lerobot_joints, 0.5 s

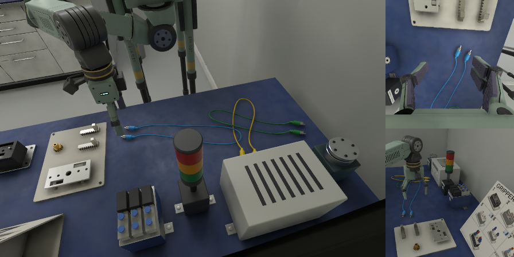R joints 86 110 -71 114 -67 98 119, 600 -177 988, 2 -5 -100, -100 -6 -1, 91. Torso joints 618. Base. Camera 1018 -46 1394, -62 12 -77, 24 97 -4
{"j1.pos": 86.4, "j2.pos": 110.0, "j3.pos": -71.3, "j4.pos": 114.3, "j5.pos": -66.8, "j6.pos": 98.3, "j7.pos": 119.0, "grip.pos": 76, "t1.pos": 618.2, "forward.pos": 0.0, "left.pos": 0.0, "turn_left.pos": 0.0}

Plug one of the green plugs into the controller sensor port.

{"j1.pos": 70.5, "j2.pos": 110.2, "j3.pos": -69.9, "j4.pos": 118.9, "j5.pos": -68.5, "j6.pos": 97.5, "j7.pos": 104.7, "grip.pos": 23, "t1.pos": 617.9, "forward.pos": 0.1, "left.pos": 0.1, "turn_left.pos": 0.0}
